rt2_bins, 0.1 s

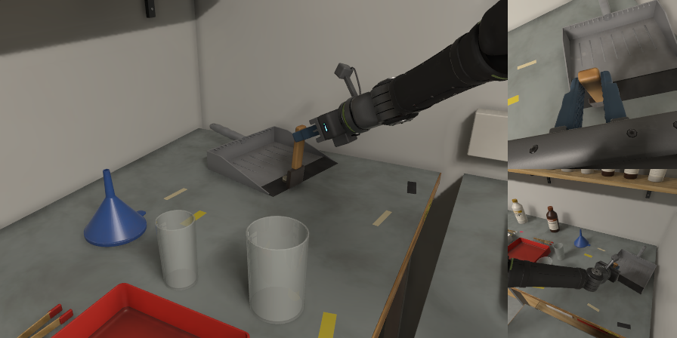R 816 40 129, 76 43 -49, 50 -87 0, 23. Camera -9 381 457, 88 -24 -42, -28 -96 -1

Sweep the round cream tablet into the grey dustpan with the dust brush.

0 132 130 129 127 131 128 255
